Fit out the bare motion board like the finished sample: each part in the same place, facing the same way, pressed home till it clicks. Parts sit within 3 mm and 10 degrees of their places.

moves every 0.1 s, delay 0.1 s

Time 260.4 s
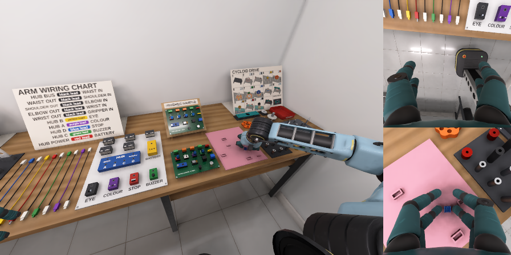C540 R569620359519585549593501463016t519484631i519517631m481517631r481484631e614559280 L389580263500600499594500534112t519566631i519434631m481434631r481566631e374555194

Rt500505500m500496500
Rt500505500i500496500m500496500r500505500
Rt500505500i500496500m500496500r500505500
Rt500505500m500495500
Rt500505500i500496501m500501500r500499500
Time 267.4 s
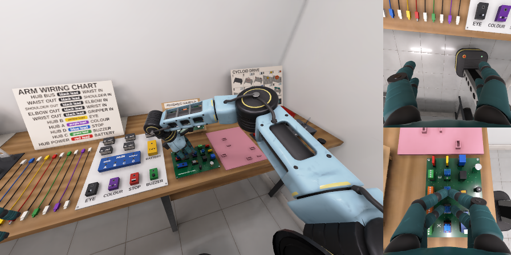C540 R497615343551585514527500404000t519495631i519508631m481513631r481488631e541545318 L390580262500600499594500534112t519566631i519434631m481434631r481566631e375555194

R502502499
hold
hold
hold
Rt500501499i500498499m500495498r500505498
Rt500495500i500503500m500499499r500501499
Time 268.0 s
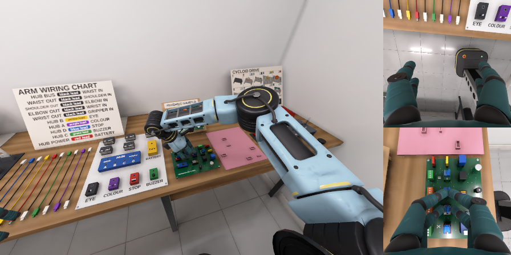C540 R497615343551585515527501404000t519495630i519508631m481513631r481488631e541545318 L390581262500600500594500534112t519566631i519434631m481434631r481566631e375555194

Rt500488501i500509501m500503500r500497500
Rt500487501i500510501m500504500r500495500
R501500500m500504500r500495500
Rt500496500i500504500r500497500
Rm500501500
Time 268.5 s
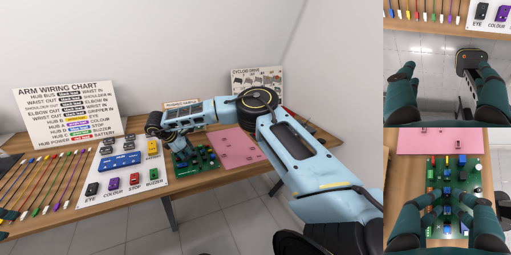C540 R497615343551585514527500404020t519482631i519518631m481517631r481483631e541546318 L390580262500600499594500534112t519566631i519434631m481434631r481566631e375555194

hold
R501497499t500501500
R501493499i500499500
R501488499
R501483499
R501484500
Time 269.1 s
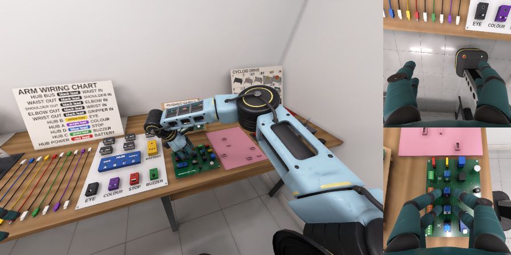C540 R497611343551585515527500404018t519482631i519517631m481517631r481483631e541544317 L390580262500600499594500534112t519566631i519434631m481434631r481566631e375555194

R502489500
hold
hold
hold
hold
R503500497500493501500t500505500i500495500m500495500r500505500
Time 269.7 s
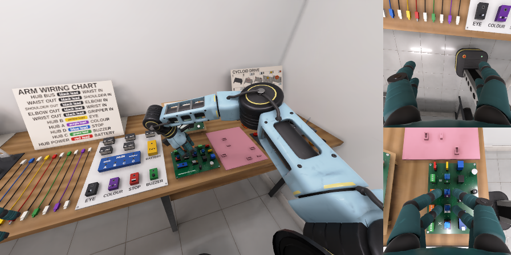C540 R497610343551585514527500404018t519482631i519517631m481517631r481483631e542543317 L390580262500600499594500534112t519566631i519434631m481434631r481566631e375555194

R506500496499485503500
R510501493497472506500t500505500i500494500m500495500r500505500
R515501490495461509500t500506500i500494500m500495500r500505500
R518502487492449510500t500505500i500494500m500495500r500505500
R520502485489441511500t500506500i500494500m500495500r500505500
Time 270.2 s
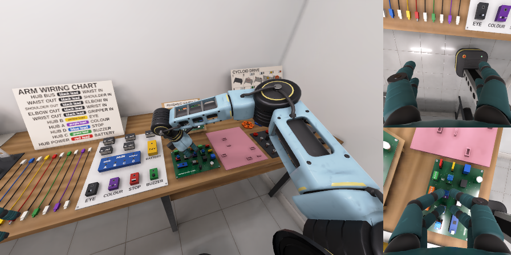C540 R501610340535589528562500421003t519490631i519510631m481511631r481489631e555540317 L390581262500600499594500534112t519566631i519434631m481434631r481566631e375555194

R519503484487436509500t500506500i500494500m500495500r500505500
R518503484485435507500t500504500i500496500m500495500r500505500e567506485
R516503484485438504500t500508496i500488494m500489495r500512495e556508484
R513503484486443502500t500505498i500492497m500494498r500506498e544509485
R510502487489455501500i500493497e531507488
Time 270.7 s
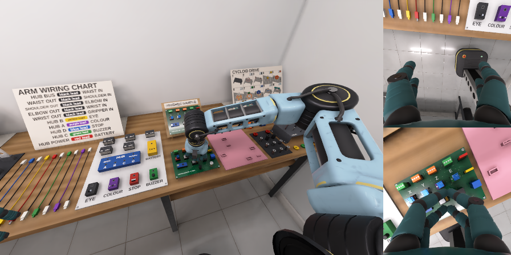C540 R507612334500597523600499503000t518494631i519506632m481506631r481494631e580543312 L389581262500600499594500534112t519566631i519434631m481434631r481566631e374555194

R507502490492467500500i500493497r500505498
R505507494495480500500t500505498m500494498
R503512496t500504498i500494497m500495498r500505498
R502516498
R501516500
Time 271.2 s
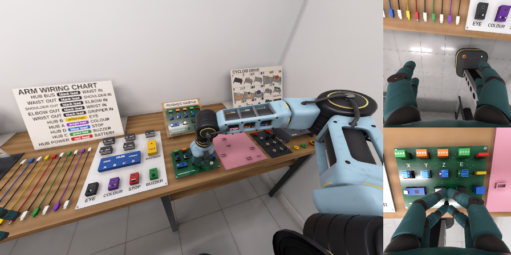C540 R508615332495598517597500526000t518494631i519507632m481506631r481494631e584545310 L389580262500600499594500534112t519566631i519434631m481434631r481566631e374555194

R500514501
R501515502t500503498r500504498
Rm500495497
R503511502
R503504501m500495498r500502500
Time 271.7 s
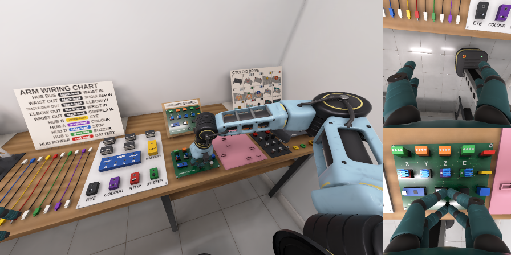C540 R507617333495599516596501526000t518494631i519506631m481507631r481495629e584546312 L389581263500600500594500534112t519566631i519434631m481434631r481566631e374555195

R503497500i500495497
R503492500
R505490500t500503499
R518490504i500495498
R532492508t500502499
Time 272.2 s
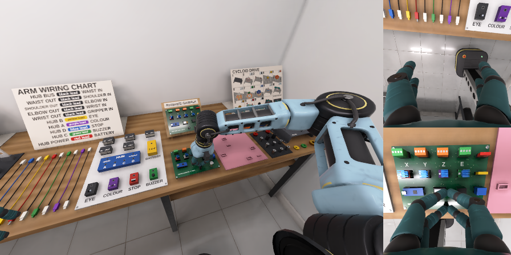C540 R509614332495598517597501526000t519494631i519507631m481507631r481494630e586545309 L389580262500600499594500534112t519566631i519434631m481434631r481566631e374555194

R537496509
R534498509m500496498
R522501505
R511503503
R504508501
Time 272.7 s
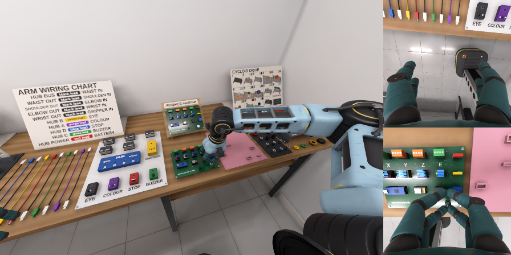C540 R520614335495598517597501526000t519494631i519506631m481507631r481494630e595548303 L389580262500600499594500534112t519566631i519434631m481434631r481566631e374555194

R501511501i500496498
R501512500
R501513501
hold
R502510501r500501500
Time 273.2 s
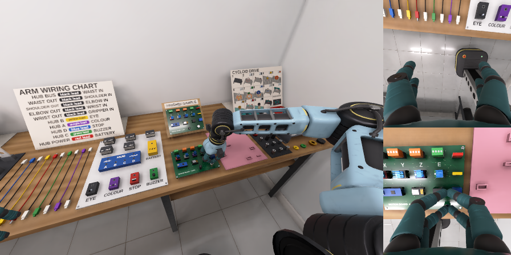C540 R520616336495598517597501526000t519494631i519507631m481508631r481496628e595549305 L389581263500600500594500534112t519566631i519434631m481434631r481566631e374555195

R503503500t500502499e501497499
R503496499
R503492499m500496499
R501490500
R497491506
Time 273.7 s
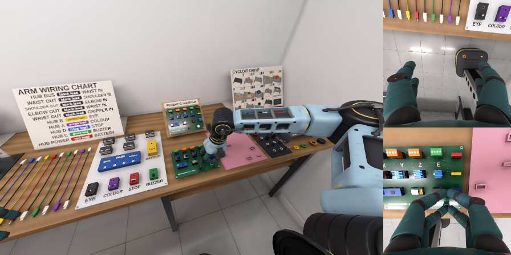C540 R520614335495598517597501526000t519494631i519506631m481507631r481494629e595547303 L389580262500600499594500534112t519566631i519434631m481434631r481566631e374555194

R493494515
R486497529
R481498541m500496498
R478499549t500502499
R477499550
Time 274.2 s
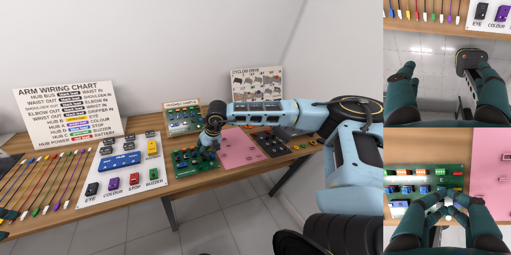C540 R515613347495599516597500526000t519494631i519506631m481507631r481494629e587546309 L389580263500600499594500534112t519566631i519434631m481434631r481566631e374555194

R480499544
R484500534
R491503521i500497498e483499507
R496508510
R499512504
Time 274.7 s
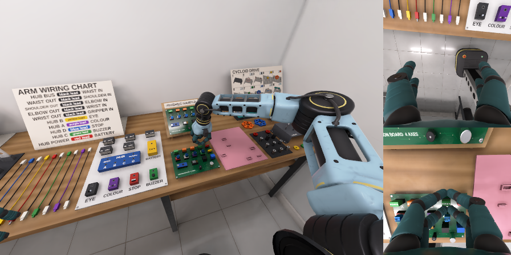C540 R510613360495599516597500526000t519494631i519507630m481507630r481494630e578546313 L390580262500600499594500534112t519566631i519434631m481434631r481566631e374555193

R500514502t500501499
R500513501
R500514501
hold
R501511501t500502499
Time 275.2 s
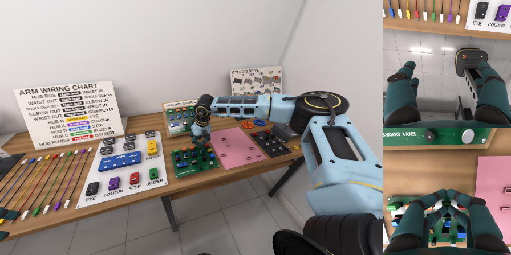C540 R509616362495599517597500526000t519493630i519507630m481508629r481495629e576547315 L389581263500600500594500534112t519566631i519434631m481434631r481566631e374555195

R501505500m500496500
R501498500
R501495499
R499493499
R488493495
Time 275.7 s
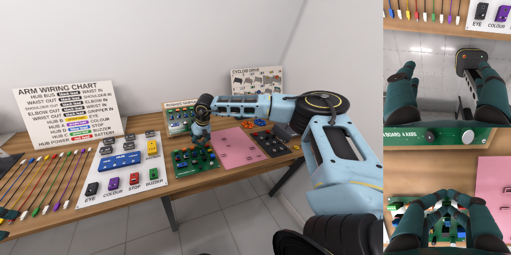C540 R509615360495599516597500526000t519493630i519507630m481507630r481494630e577546314 L389580263500600499594500534112t519566631i519434631m481434631r481566631e374555194

R477495491i500496499
R473497490
R476500492
R485501495
R493504497
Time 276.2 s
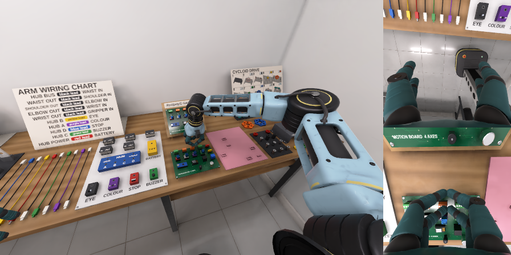C540 R501614358495598517597500526000t519493630i519506631m481507630r481494630e571546316 L390580262500600499594500534112t519566631i519434631m481434631r481566631e375555194

R498508499
R500512500
R500513500
R500515501
Rm500496499
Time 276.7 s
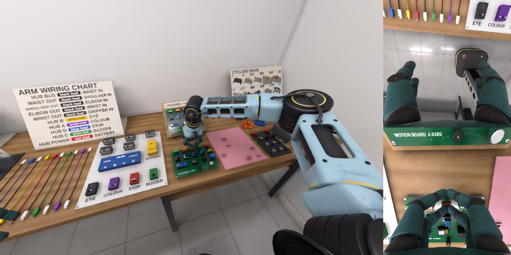C540 R499615359495598517597500526000t519493630i519506631m481508630r481494629e570547317 L389580263500600500594500534112t519566631i519434631m481434631r481566631e374555195

R501512501
R501505500
R501498499
R501495499
R501493499
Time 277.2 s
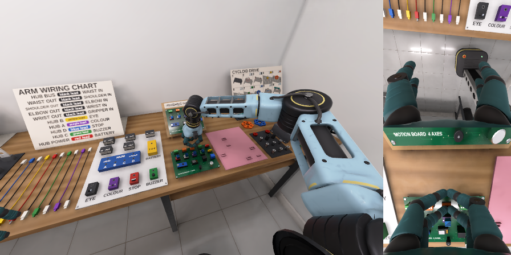C540 R500615358496599516597500526000t519493630i519506631m481507630r481494629e570546316 L389580263500600499594500534112t519566631i519434631m481434631r481566631e374555194

Ri500497498
hold
hold
R501499499
hold
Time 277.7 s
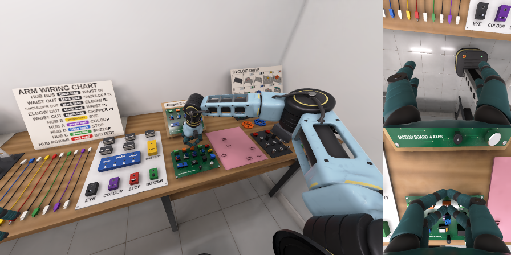C540 R500613358495598517597500526000t519493630i519506630m481507630r481494630e571546316 L389580262500600499594500534112t519566631i519434631m481434631r481566631e374555194

hold
R488500495e489496502
R476500492
R472500491
R475500492
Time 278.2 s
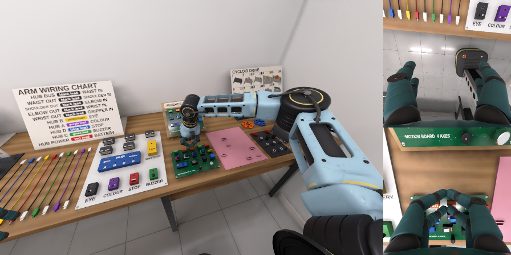C540 R494614356495598517597500526000t519493630i519506630m481507630r481494630e566545317 L389580262500600499594500534112t519566631i519434631m481434631r481566631e374555194

R485501494
R493504496
R498508499
R500512500
R501513501
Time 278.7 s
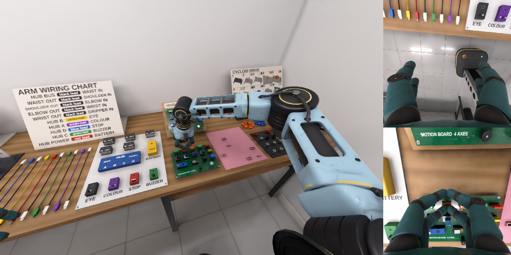C540 R490615355495598517597500526000t519493630i519506630m481507630r481494630e562546318 L389580262500600500594500534112t519566631i519434631m481434631r481566631e374555194

R501515501
hold
R501512502
R501505501
R501498500
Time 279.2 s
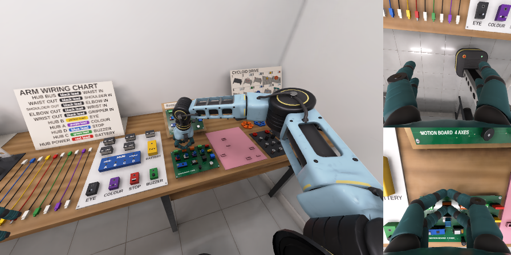C540 R490616356495599516597500526000t519493630i519506630m481507629r481494629e562546319 L389581263500600500594500534112t519566631i519434631m481434631r481566631e374555195

R501495500
R499493499
R489493495
R477495491
R473497491
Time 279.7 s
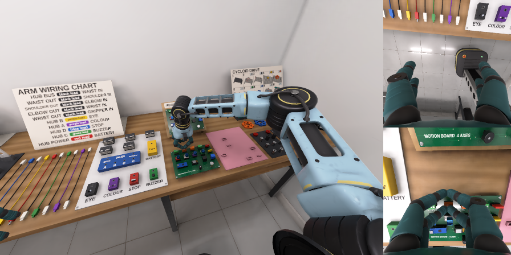C540 R487614354495598517597500526000t519493630i519506630m481507630r481494630e560545318 L389580262500600500594500534112t519566631i519434631m481434631r481566631e374555194

R476500492
R485502495
R493504497
R499508499
R501512500
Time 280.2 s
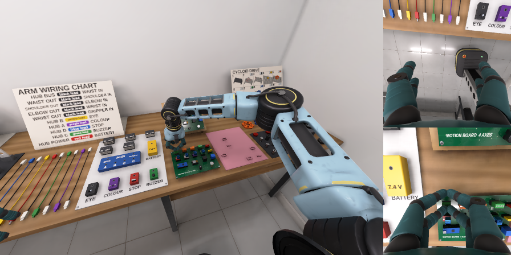C540 R481615353495598517597500526000t519493630i519506630m481507630r481494630e554546319 L390581262500600499594500534112t519566631i519434631m481434631r481566631e374555194

R501513500
R500515501
hold
R500512501
R501505500
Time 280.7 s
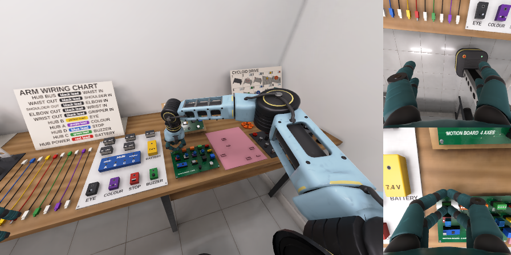C540 R480616354495599516597500526000t519493630i519506630m481507629r481494629e553547320 L389581263500600500594500534112t519566631i519434631m481434631r481566631e374555195

R501498499
R501493499
R502490498
R504490491
R507492483e509491498
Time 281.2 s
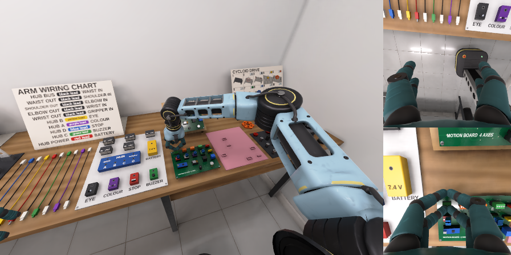C540 R481613351495598517597500526000t519493630i519506630m481507630r481493630e555545318 L390580262500600499594500534112t519566631i519434631m481434631r481566631e375555194

R509496478
R510498477
R508499481
R506499487
R504500492
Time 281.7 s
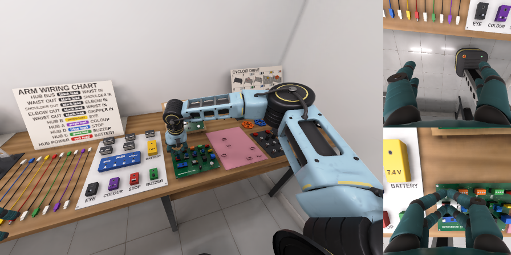C540 R483612344495598517597500526000t519493630i519506630m481507630r481493630e559543318 L389580262500600499594500534112t519566631i519434631m481434631r481566631e374555194

hold
hold
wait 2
R501502500
R501505500
R501510500
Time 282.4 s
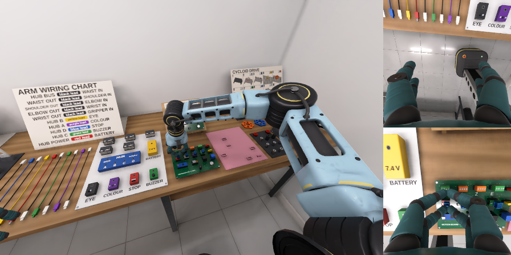C540 R484613344495598517597500526000t519493630i519506630m481507630r481493630e559543318 L390580262500600499594500534112t519566631i519434631m481434631r481566631e374555194

R501514501
R500515501i500496499
R501516502
R502516502
R502513502
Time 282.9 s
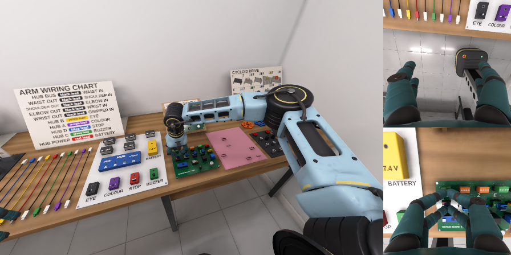C540 R483615345495598517597501526000t519493630i519506630m481507630r481494628e559545319 L389581263500600500594500534112t519566631i519434631m481434631r481566631e374555195

R502506501
R502497500
R502494499
R504492500
R515493502
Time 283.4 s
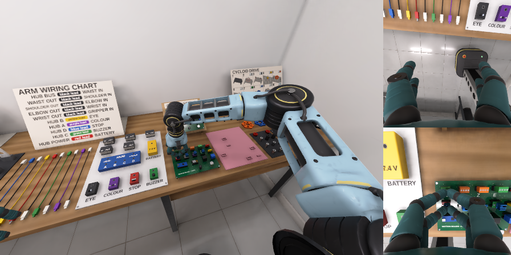C540 R484614344495599516597500526000t519493630i519506630m481507630r481494630e559544318 L390580263500600499594500534112t519566631i519434631m481434631r481566631e374555194

R526494505
R530497507
R526499506
R517502504
R509505502
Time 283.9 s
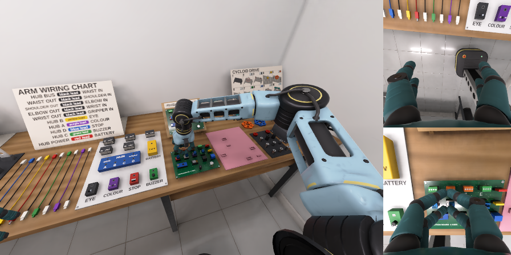C540 R492612346495598517597501526000t519493630i519506630m481507630r481494630e568544316 L389580262500600500594500534112t519566631i519434631m481434631r481566631e374555194

R503510501
R501514501
R501515501
R502516502
R502516502i500497498
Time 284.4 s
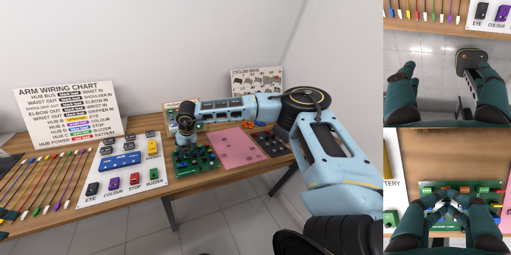C540 R493615347495598517597501526000t519493630i519506630m481507630r481494629e568545318 L389581263500600500594500534112t519566631i519434631m481434631r481566631e374555195

R502513502e496501501
R502506501
R502497500i500497499r500502501
R502494499
R504492500m500497499
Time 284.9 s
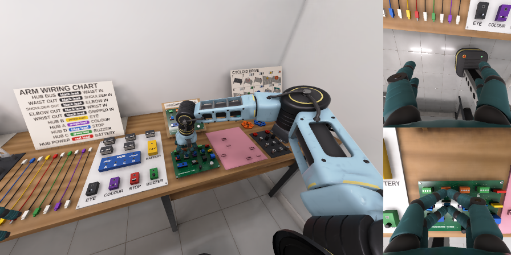C540 R493614347495599516597500526000t519493630i519507630m481507630r481494629e568544317 L390581263500600499594500534112t519566631i519434631m481434631r481566631e374555194

R514493502
R525494505
R529497507
R526499506
R517502504
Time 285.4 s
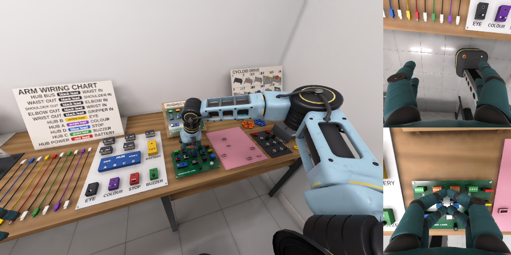C540 R501612348495598517597501526000t519493630i519507630m481507630r481494630e575544314 L389580262500600500594500534112t519566631i519434631m481434631r481566631e374555194

R509505502
R504510501r500503499
R502514501
R501515501
R502517501
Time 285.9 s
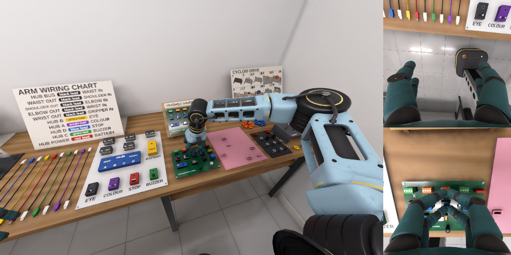C540 R503615349495598517597501526000t519493630i519507630m481507630r481494629e576545315 L390581263500600500594500534112t519566631i519434631m481434631r481566631e374555194

R502516502i500496499
R502513502
R503505501
R503497500
R503494500
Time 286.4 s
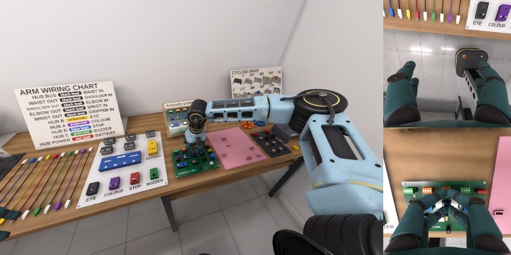C540 R502615350495599516597501526000t519493630i519506631m481507630r481494628e576546315 L390581263500600500594500534112t519566631i519434631m481434631r481566631e374555195

R505492500
R515493502
R525494505m500496499
R528497507
R525500507e517499492
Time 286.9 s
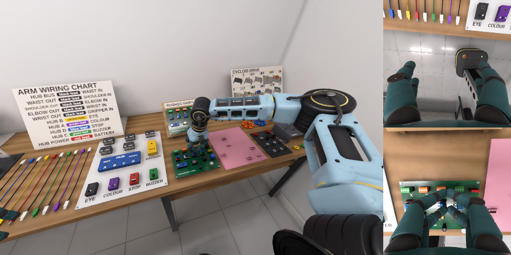C540 R508612351495598517597501526000t519493630i519506631m481507630r481494630e581545312 L389580262500600500594500534112t519566631i519434631m481434631r481566631e374555194

R517502504
R509505501
R503509500
R501514501
R500515501i500497498
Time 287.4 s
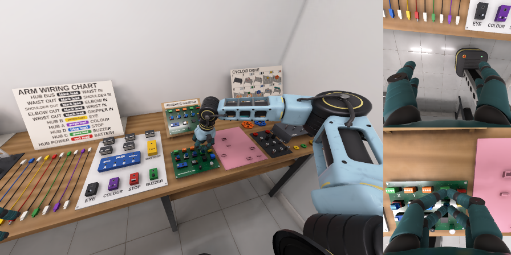C540 R512614352495598517597501526000t519493630i519506631m481507631r481494629e583545311 L389580263500600500594500534112t519566631i519434631m481434631r481566631e374555194

R501517502
hold
R503513502
R503505501r500501501
R503497500m500496499
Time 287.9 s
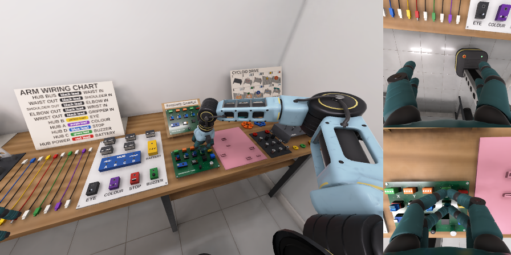C540 R512615353495599516597501526000t519493630i519506630m481508630r481495628e583546312 L389581263500600500594500534112t519566631i519434631m481434631r481566631e374555195

R503491499
R502488499
R501488498
hold
hold
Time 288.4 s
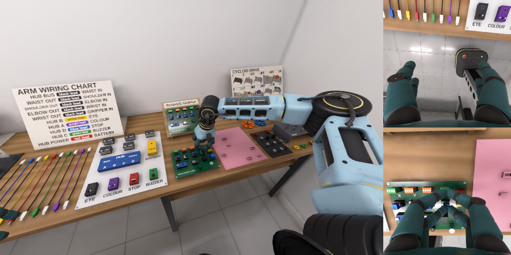C540 R512612351495598517597501526000t519493630i519506630m481507630r481494630e584545310 L389580262500600499594500534112t519566631i519434631m481434631r481566631e374555194

hold
Rm500496499
hold
hold
hold
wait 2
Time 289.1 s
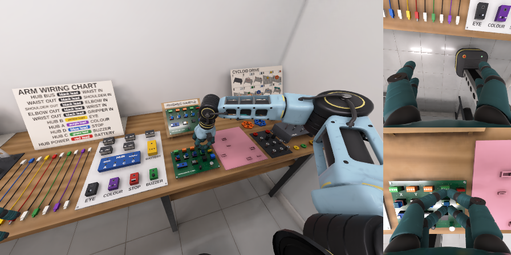C540 R512611351495598517597500526000t519493630i519506630m481507631r481494630e584545310 L389580262500600499594500534112t519566631i519434631m481434631r481566631e374555194

Rr500503499
R500500499
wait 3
R501500499503500501500
R500500498506500501500t500498500i500501500m500501499r500499500
R501499497511500503500t500490501i500510501m500508500r500491501
R501499497514500504500t500485501i500515501m500513501r500486501
R501499497514500504500m500512501
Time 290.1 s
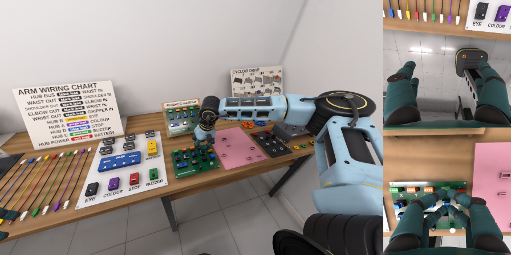C540 R512611351493596526597500526011t519485631i519513631m481512631r481488631e586545309 L389580262500600499594500534112t519566631i519434631m481434631r481566631e374555194

R501500497511500503500t500494500i500508500
R500505497507499502500i500503500m500503500r500497500
R500511498t500501500
R500514499502500501500i500499500
R501513499t500501500m500499500
